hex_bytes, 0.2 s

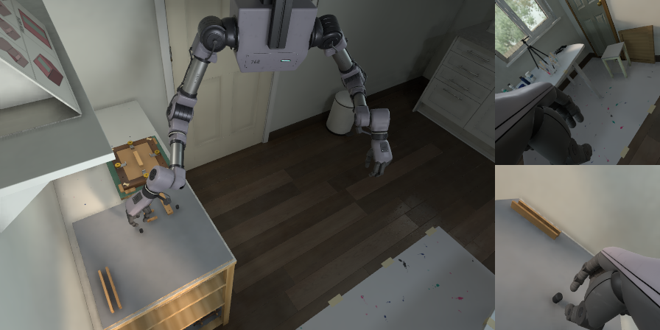R -339 1073 658, -5 100 -3, -84 -6 -53, 9, tips 15 29 124, 22 63 125, 5 44 74, -11 40 66, -27 38 59. L 600 940 878, -1 100 -1, -20 1 98, 34, tips 15 -23 124, 23 -71 125, 5 -71 125, -11 -40 66, -27 -38 60. Base. Camera 1142, 6 73 68, 100 -8 0

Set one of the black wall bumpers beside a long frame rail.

8027FB7FD800800800DE58008008008008008008008008007FF7FD80C800800800800800800800800800A54800800800800800800800800800800800800800800800800800800
